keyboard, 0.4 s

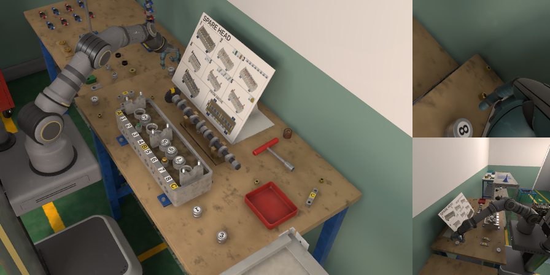R -123 1052 1438, 0 100 0, 84 0 55, 37, tips 13 5 104, 13 73 105, 5 37 62. Base. Camera 1101, 1 72 70, 100 -2 0

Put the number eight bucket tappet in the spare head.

> a1 f15 x10 thumb 0 1 0 index -1 -4 0 middle -1 0 0
